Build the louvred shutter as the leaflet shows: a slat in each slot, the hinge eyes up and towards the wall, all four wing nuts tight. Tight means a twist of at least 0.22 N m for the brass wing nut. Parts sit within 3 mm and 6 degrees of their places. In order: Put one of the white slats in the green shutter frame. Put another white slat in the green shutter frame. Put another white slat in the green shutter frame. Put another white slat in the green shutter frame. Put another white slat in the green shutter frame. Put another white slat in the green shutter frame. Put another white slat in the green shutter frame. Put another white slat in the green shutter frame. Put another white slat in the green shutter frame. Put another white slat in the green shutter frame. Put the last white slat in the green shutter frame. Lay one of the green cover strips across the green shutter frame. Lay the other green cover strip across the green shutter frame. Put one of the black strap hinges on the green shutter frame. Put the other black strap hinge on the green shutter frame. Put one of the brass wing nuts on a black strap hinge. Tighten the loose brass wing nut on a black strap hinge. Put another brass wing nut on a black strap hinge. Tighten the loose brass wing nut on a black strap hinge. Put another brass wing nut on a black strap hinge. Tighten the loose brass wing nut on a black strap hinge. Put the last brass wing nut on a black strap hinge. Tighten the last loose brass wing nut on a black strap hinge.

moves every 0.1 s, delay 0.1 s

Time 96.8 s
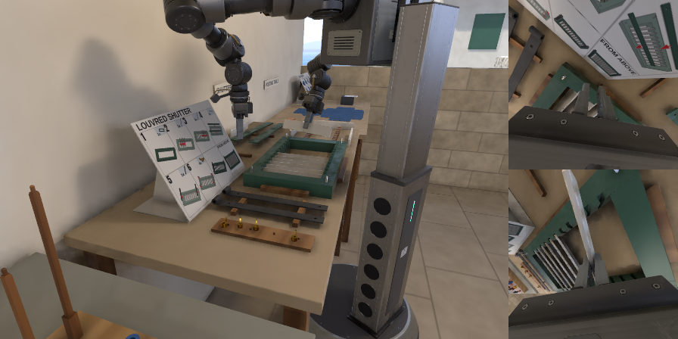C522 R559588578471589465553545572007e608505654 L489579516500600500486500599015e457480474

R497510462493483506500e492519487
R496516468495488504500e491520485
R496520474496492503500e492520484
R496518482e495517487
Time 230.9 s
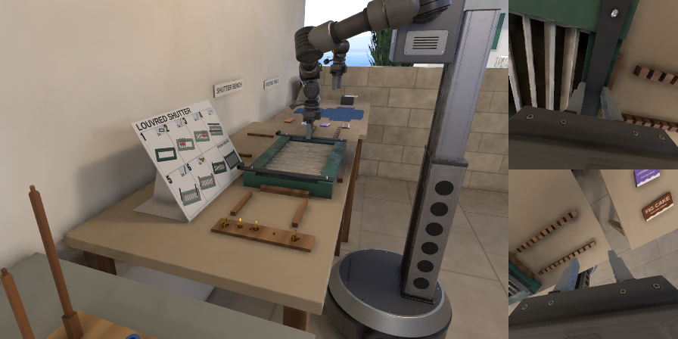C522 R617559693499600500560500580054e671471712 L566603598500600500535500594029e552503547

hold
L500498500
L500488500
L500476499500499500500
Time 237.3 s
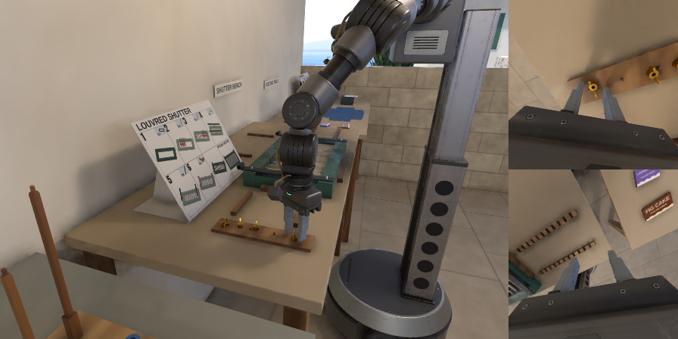C522 R617559693500600500560500580054e671471712 L527611409501600500441500581034e566493424

hold
hold
L500499500
hold
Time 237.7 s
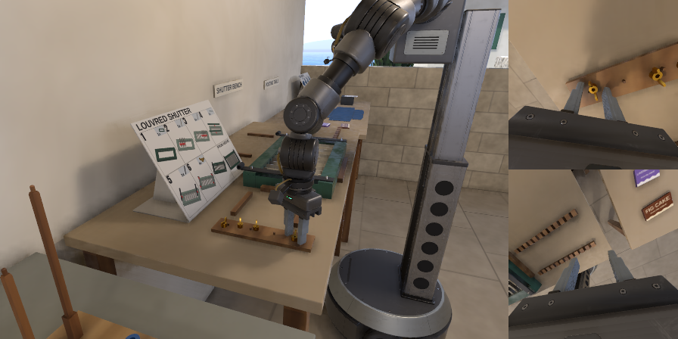C522 R618559693499600500560500580054e671471712 L527613409500600500441500581034e565495425

L499500500500500500465
L500500500
hold
hold
hold
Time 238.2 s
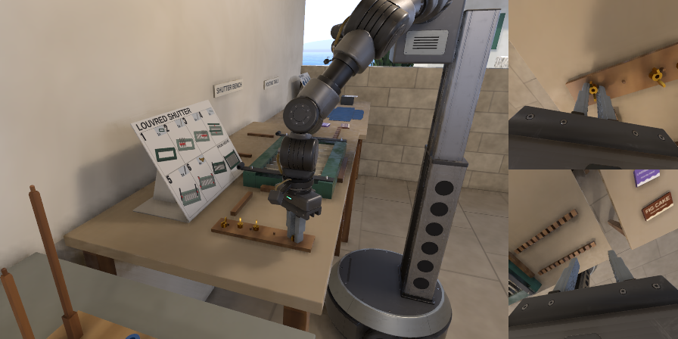C522 R617559693500600500560500580054e671471712 L527613409500600500441500581013e565495425

hold
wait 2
L500488503
L503476507
L510471523501502500500
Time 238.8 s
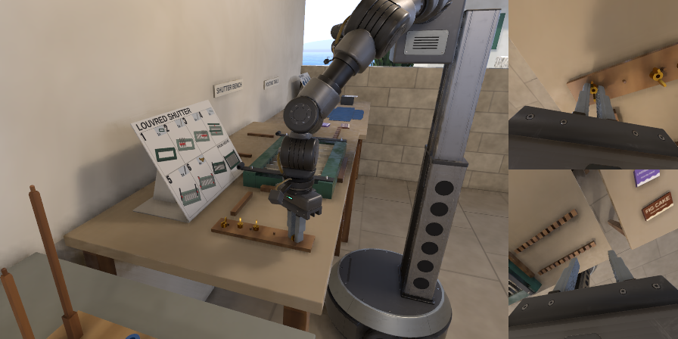C522 R617559693500600500560500580054e671471712 L527612409500600500441500581013e566494424

L521474538500503500500
L526479548500504500500
L528483551500505499500
L527487550501505499500
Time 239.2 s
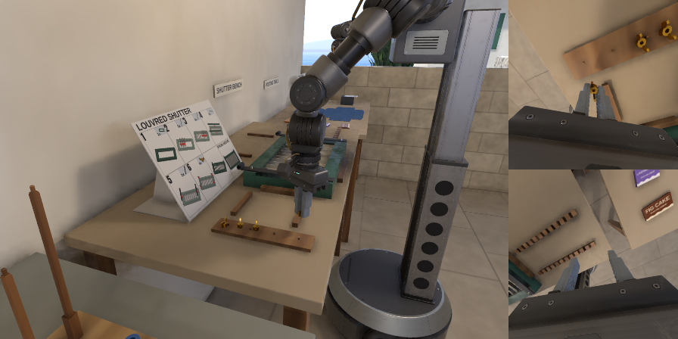C522 R618559693499600500561500580054e671471712 L533601422499600500444500583013e573484417

L526488549501504499500
L524486549501504500500
L522484550500504500500
L524483552500505499500e490499506
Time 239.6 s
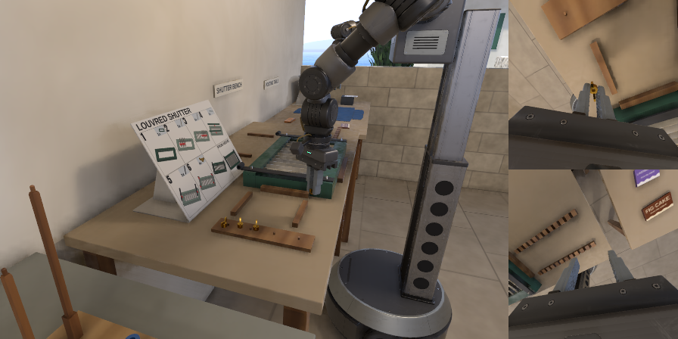C522 R617559693500600500560500580054e671471712 L543596442500600500450500586013e576481414

L526484551500505499500e485499509
L526484550500504499500
L525485546500504500500
L520493538500504500500
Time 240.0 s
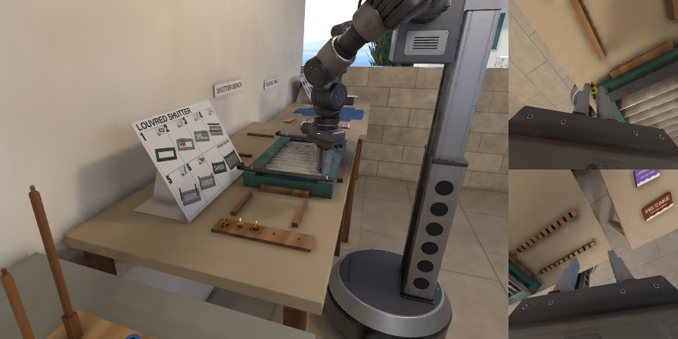C522 R618559693500600500560500580054e671471712 L553589463500600500455500589013e571481418

L515502530
L508509517501501499500
L503511506
L500508499
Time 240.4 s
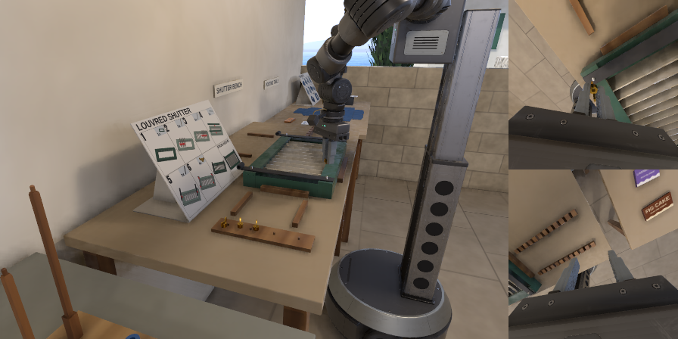C522 R618559693499600500560500580054e671471712 L559588475500600500458500591013e563484424

hold
hold
hold
hold
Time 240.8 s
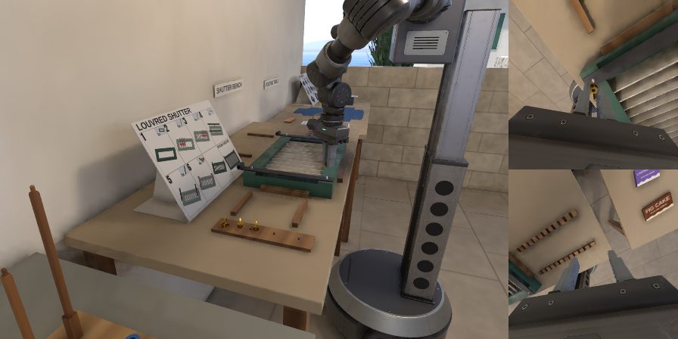C522 R618559693499600500560500580054e671471712 L559590475500600500458500591013e564485424

hold
L501501500
L502508500
L503516500
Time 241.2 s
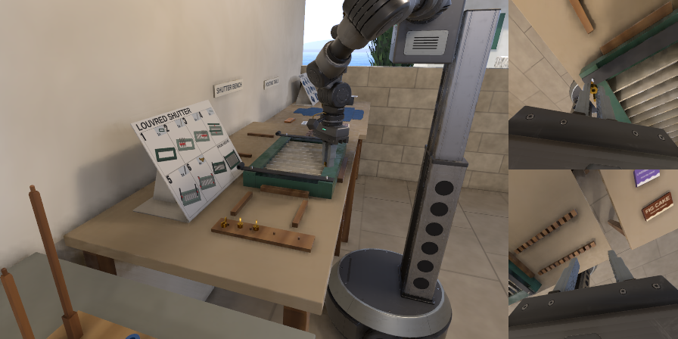C522 R617559693499600500560500580054e671471712 L559591475500600500458500591013e564485424

L502518501
L500515500
L500509500
hold
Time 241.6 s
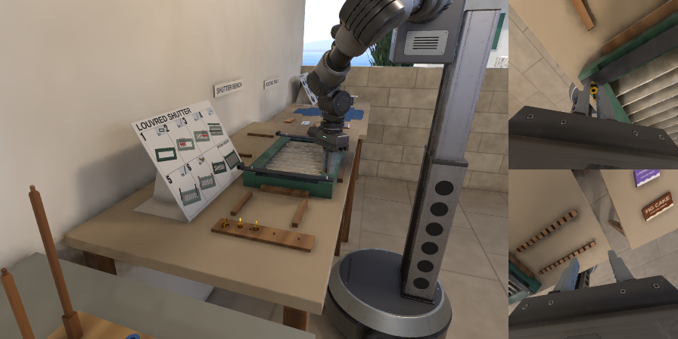C522 R618559693499600500560500580054e671471712 L560597475500600500458500591013e562489426

L500501500
L499501500
L499501500
L500501499
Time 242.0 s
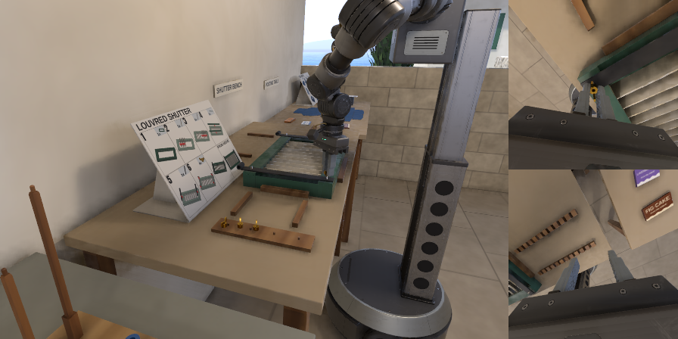C522 R618559693499600500560500580054e671471712 L560598475500600500458500591013e562489426

L501501499
L502501500
L502501501
L500502502500502500500
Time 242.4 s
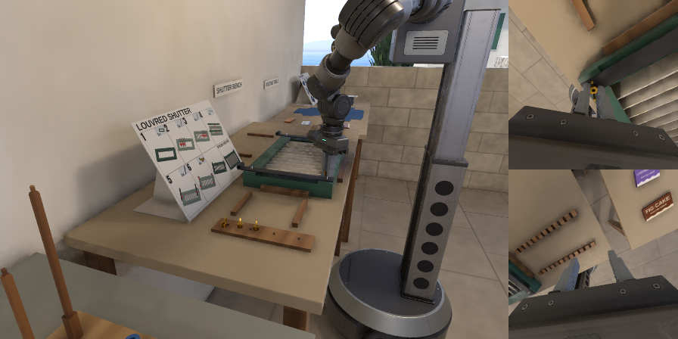C522 R617559693499600500560500580054e671471712 L560599475500600500458500591013e562490426

L499502501500511500500
L499502500500521500500
L499501499500527500500
L499501499500528500500
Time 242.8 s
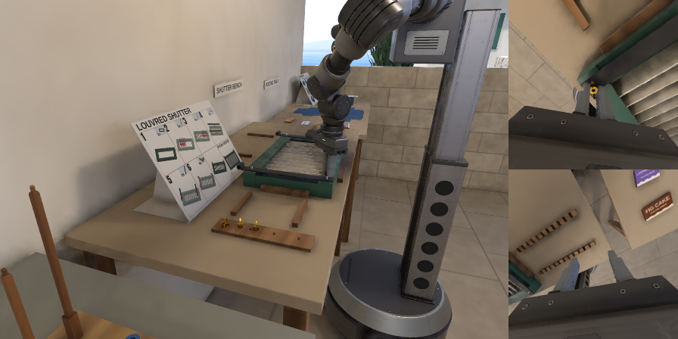C522 R618559693499600500560500580054e671471712 L560599475500600500472500596013e562490426

L499501499500528500500
L500501499500529500500
L501501499500528500500
L501500500500526500500
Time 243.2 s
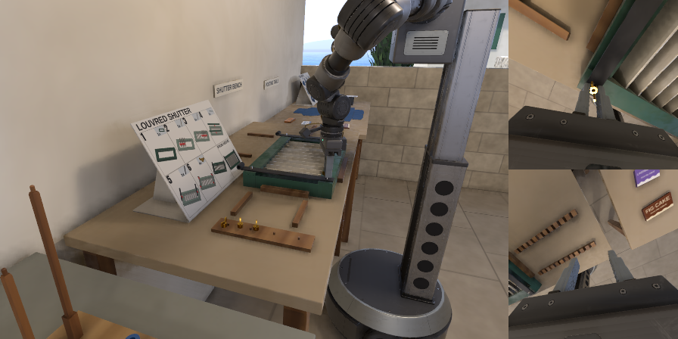C522 R617559693500600500560500580054e671471712 L560599475500600500511500599013e562490426

L500500500500517500500
hold
hold
L500500500500500500500
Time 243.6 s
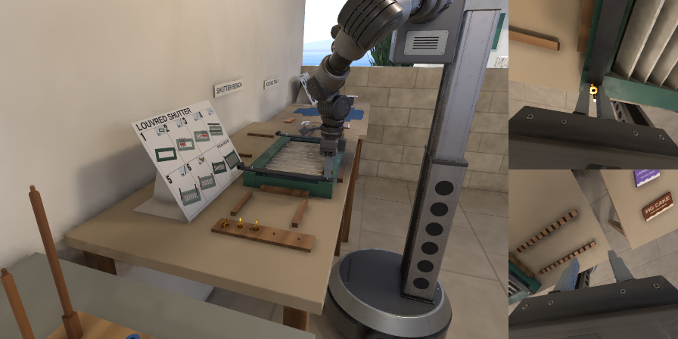C522 R618559693499600500560500580054e671471712 L560599475500600500535500594013e562490427

hold
hold
L500501500
hold
L501502500
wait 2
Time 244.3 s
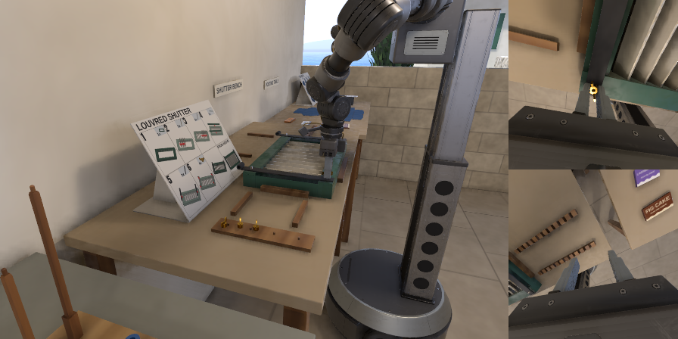C522 R617559693499600500560500580054e671471712 L560600475500600500535500594013e562490427

L500500500500500500524
hold
hold
hold
hold
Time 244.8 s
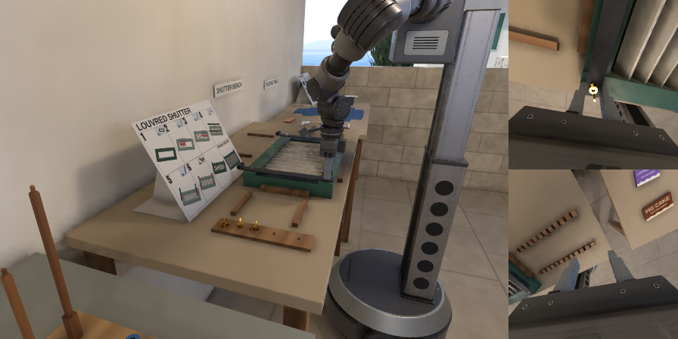C522 R618559693499600500560500580054e671471712 L560600475500600500535500594033e562490427

hold
L500500501
L501498504
L500496508
L492497513500497500500
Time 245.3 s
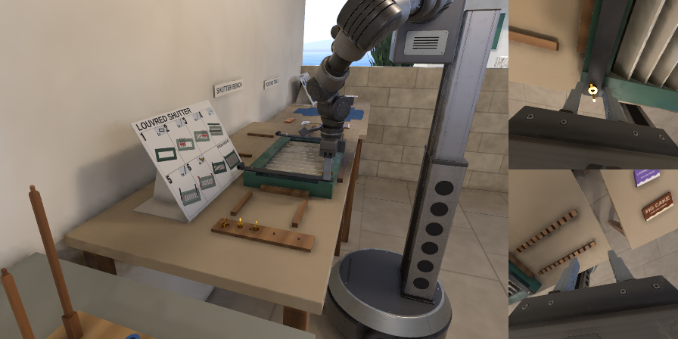C522 R618559693499600500560500580054e671471712 L560600475500600500535500594037e562491427

L486500516500495500500
L491501521500494500500
L502499525501493500500
L515499518501493500500
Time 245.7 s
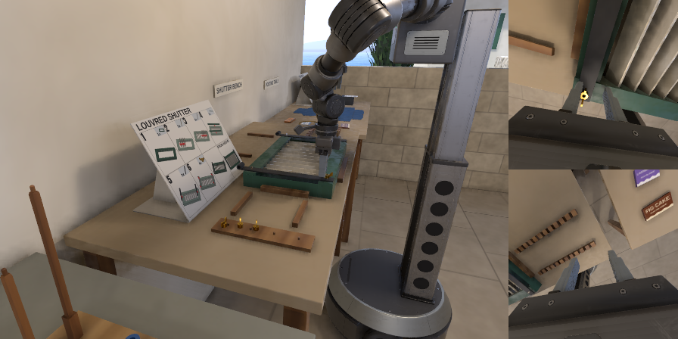C522 R618559693499600500560500580054e671471712 L557599481500600499530501595037e557492432

L523499506500493500500
L523499491500493500500
L519499482500493500500
L504500477500493500500
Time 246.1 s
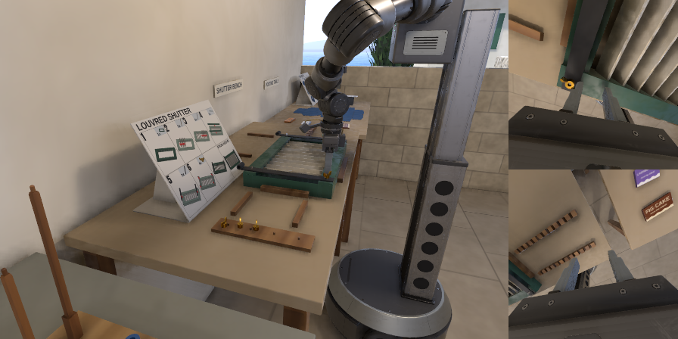C522 R617559694500600500561500580054e671471712 L563599485500600500521500598037e557494433

L490501478500493500500
L477501486500493500500
L470501498500493500500e493494505
L474501510500493500500
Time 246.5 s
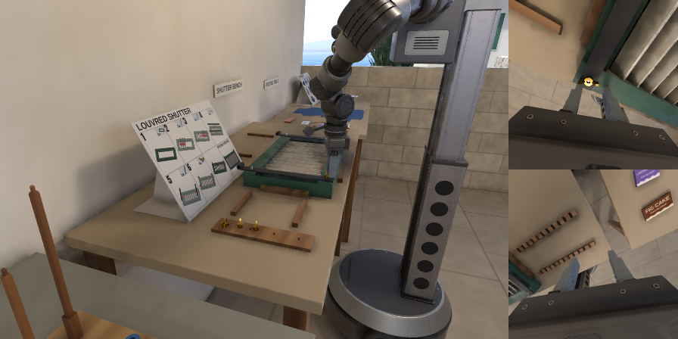C522 R618559693499600500560501580054e671471712 L562599477500600500511500599037e562492427

L483501518500493501500
L498501521500493501500
L511500519500494500500
L521499510500494500500
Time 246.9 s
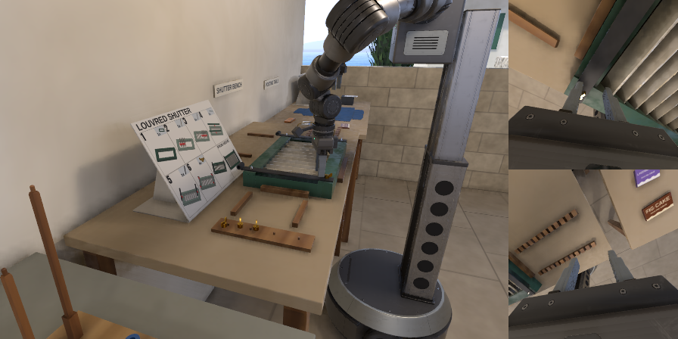C522 R617559693500600500560500580054e671471712 L555600482500600500501500600037e557492432

L527499500500493500500
L521499487500493500500
L508500478500493500500
L493501478500493500500
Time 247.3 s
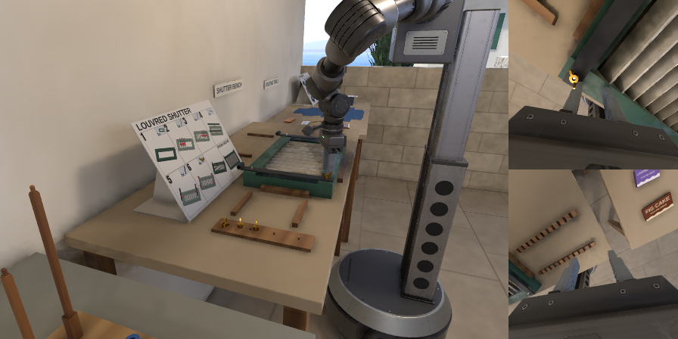C522 R617559694500600500561500580054e671471712 L563599483500600500492500600036e558494432

L482502482499493499500
L472501493499493500500
L473501503500493500500
L482501514500493501500
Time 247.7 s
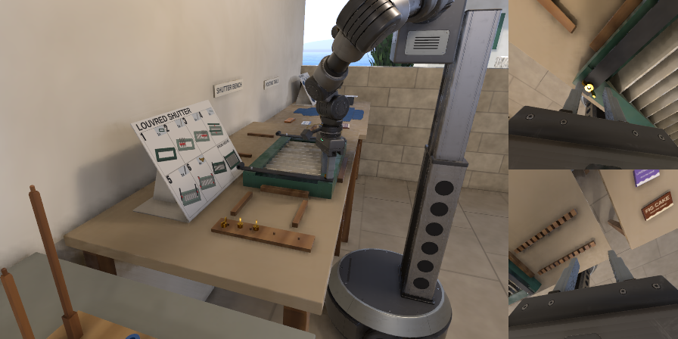C522 R618559693499600500560501580054e671471712 L558600477501600500482500598037e561492428

L494500522500493501500
L508500522500494501500
L519499516501494500500e495505508
L526499504501493500500e502502500
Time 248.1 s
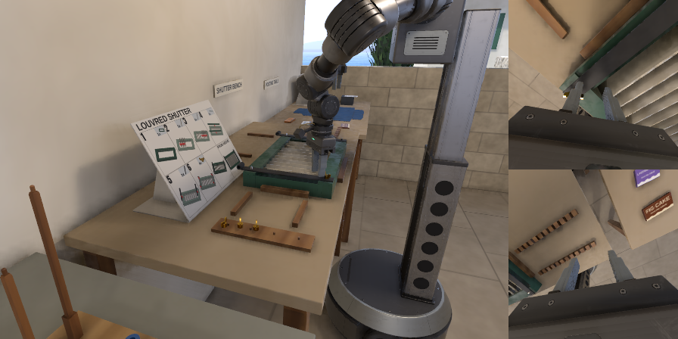C522 R617559693500600500560500580054e671471712 L554600483500600500473500596037e557493433

L522499493500493500500
L511500482500493500500
L500500476500493499500
L487500478500493499500
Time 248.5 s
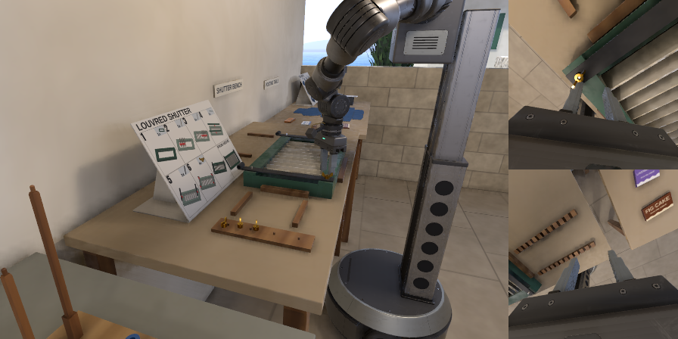C522 R618559694500600500561501580054e671471712 L562600482500600500465500594036e559493431

L475500484499493500500
L472500499499493501500
L477500512500493500500
L490500520500493500500
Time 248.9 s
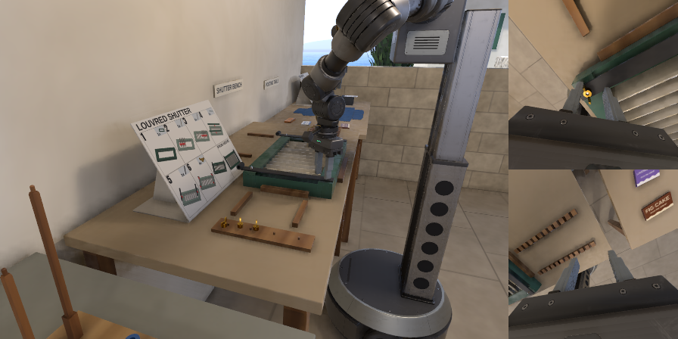C522 R618559693499600500560500580054e671471712 L555600476500600500456500590037e561491428

L502499522500493501500
L515499519500493501500
L525499513501493500500
L524500498501493500500
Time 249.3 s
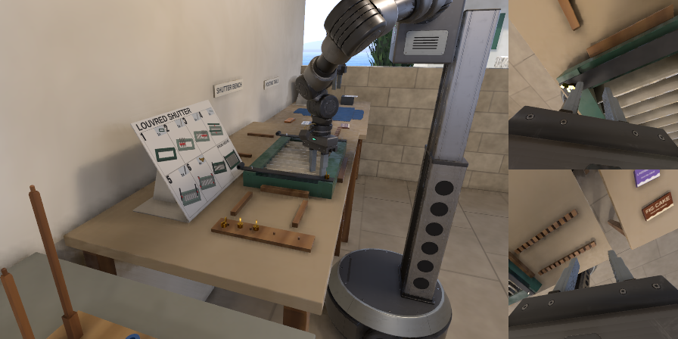C522 R617559693500600500560500580054e671471712 L554600483500600499447500585037e557494433

L518500484500493500500
L503501477500493499500
L492501477500494499500
L489501485500496500500
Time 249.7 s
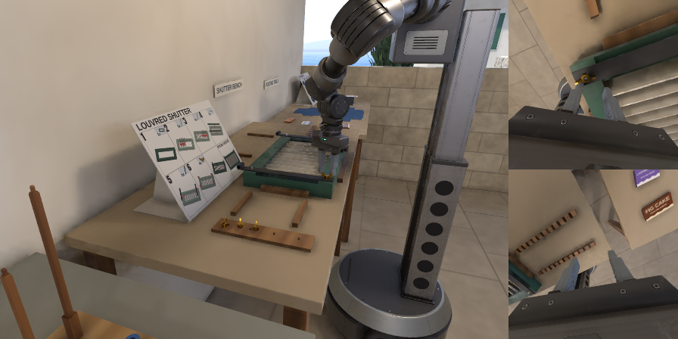C522 R618559693499600500561501580054e671471712 L561600480500600500439500580037e560493429

L493501492
hold
hold
hold
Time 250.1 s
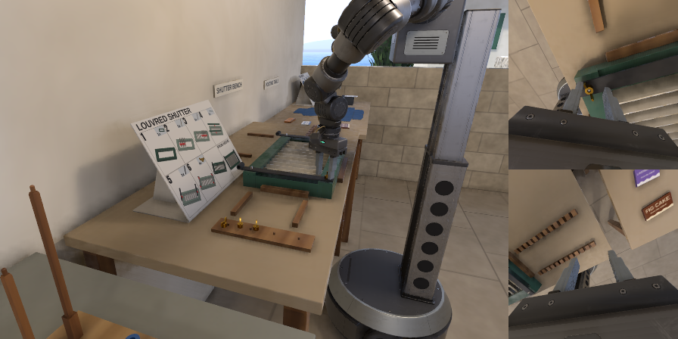C522 R617559693499600500560500580054e671471712 L558600476500600500437500577037e562492427

L503501499
L506502497500500500463
L506502497
hold
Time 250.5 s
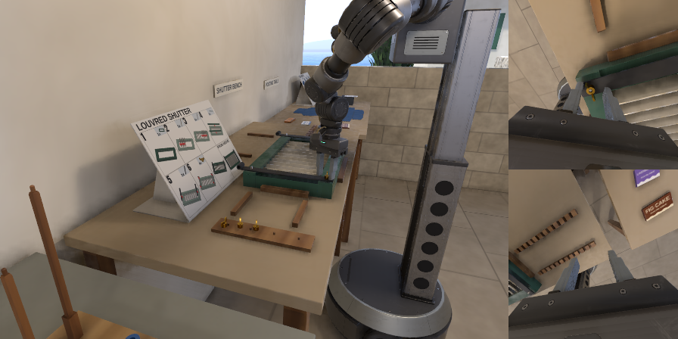C522 R618559693499600500560500580054e671471712 L559601475500600500437500577037e563492426

hold
hold
hold
L500500500500503500500
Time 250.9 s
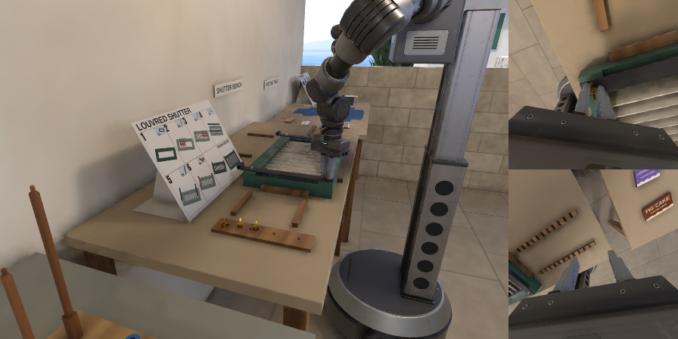C522 R618559693499600500560500580054e671471712 L560601475500600500437500577013e563492426

L500500501500519500500e497498502
L500501501500537500500
L500501501500547500500
L500501501500550500500
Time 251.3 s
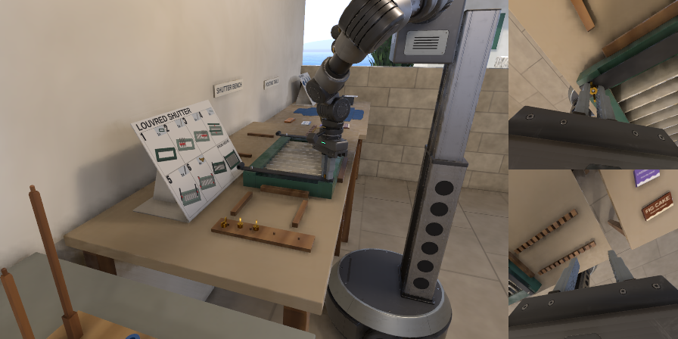C522 R618559693499600500560500580054e671471712 L560601475500600500465500594013e563492427

L500501501500551500500e497498502
L500501501500551500500
L500502501500551500500
L500502501500547500500
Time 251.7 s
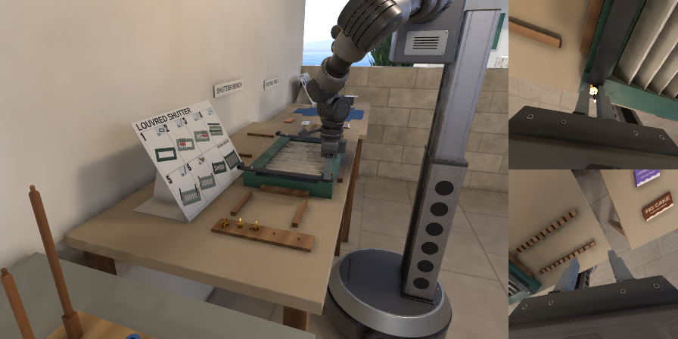C522 R618559693499600500560500580054e671471712 L560601475500600500534500594013e562491427

L500502501500531500500
hold
hold
hold
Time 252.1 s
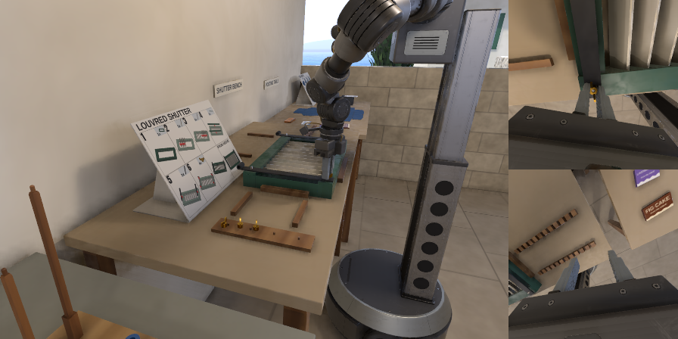C522 R618559693499600500560500580054e671471712 L560601475500600500565500576013e562491427

L500501501500511500500
L500501501500521500500
L500501501500527499500
L500501501500526499500e497498502
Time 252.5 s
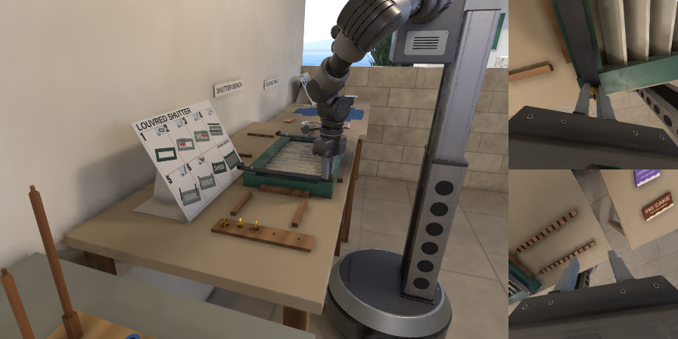C522 R618559693499600500560500580054e671471712 L560601475500600500577500564013e562491427

L500501501500517500500
hold
hold
hold
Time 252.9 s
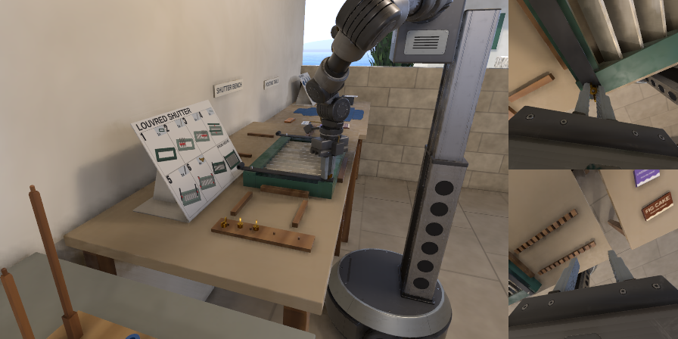C522 R618559693499600500560500580054e671470712 L560601475500600499587500548013e561491428

L500500500500500500500
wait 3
L500500500500500500514
L500500500500500500512
hold
hold
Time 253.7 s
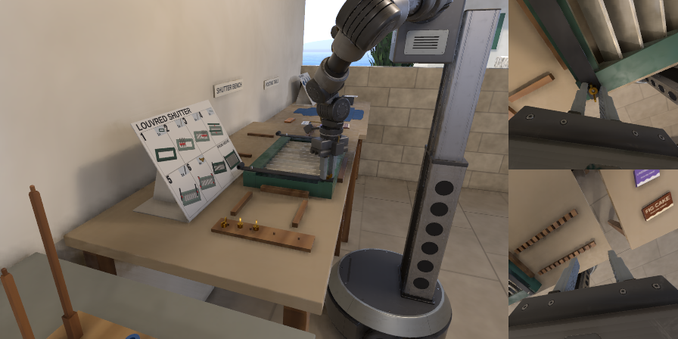C522 R618559693499600500560500580054e671471712 L560601475500600499587500549027e561491427

L500495500500501500500
L500484499
L495476494501500500500
L482479482500497500500
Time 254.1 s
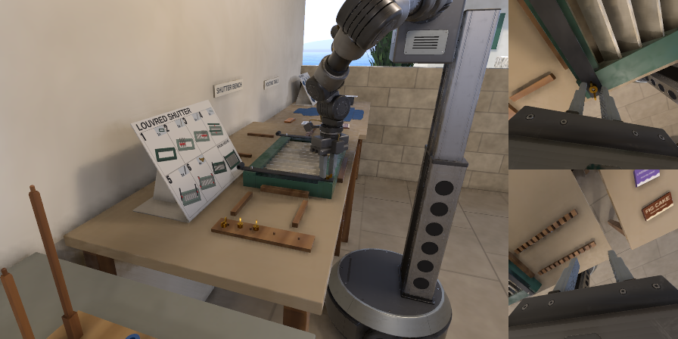C522 R617559693500600500560500580054e671471712 L560598475500600499588500548025e562489427

L471487471500494500500
L461494464500492500500
L458499462500492500516
L457502460500492500500
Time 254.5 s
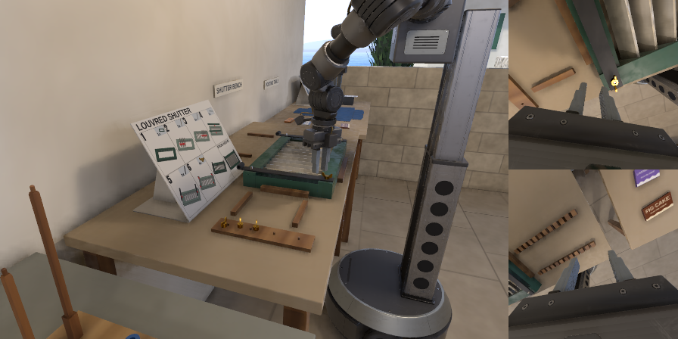C522 R618559693499600500560500580054e671471712 L550592465500600500584500554025e568483421

L458504460500492500500
L457503460500491500500
L456503460500491500500e490500508
L457504459499492500500e486502512
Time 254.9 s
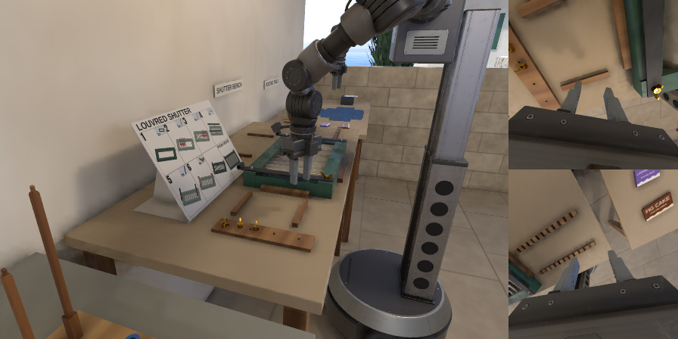C522 R618559693499600500560500580054e671471712 L532593449500600500578499563041e568483420

L457505459499492501500e483505515
L459505460499492501500
L460503463500493501500
L466502469500494500500
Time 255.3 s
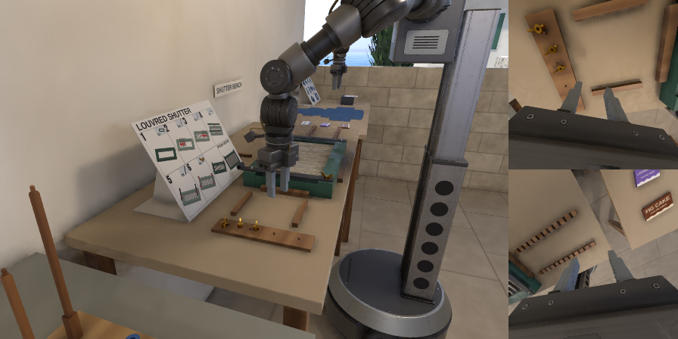C522 R617559693499600500560500580054e671470712 L515595432500600500570499572041e561484426

L474501475499495500500
L483501483
L491500490499498501500
L496500496
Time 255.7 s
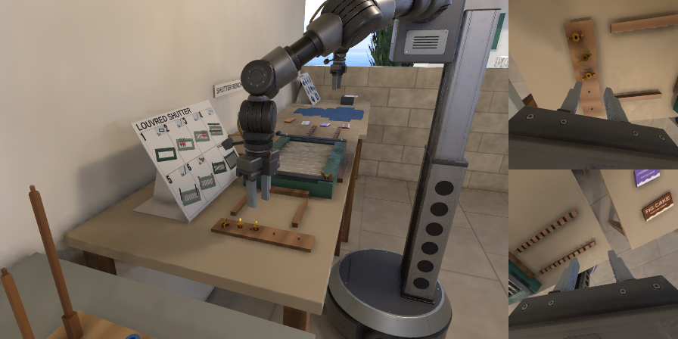C522 R617559693500600500560500580054e671470712 L504596422501600500565499576041e554490435

hold
hold
hold
hold
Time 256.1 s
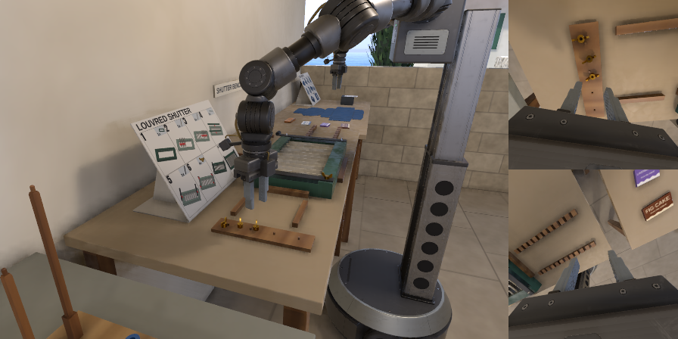C522 R618559693499600500560500580054e671470712 L503596421500600500564500577041e553490436

L500500499500495500500
L501501499500490500500
L501502499500485500500
L501503499500482500500
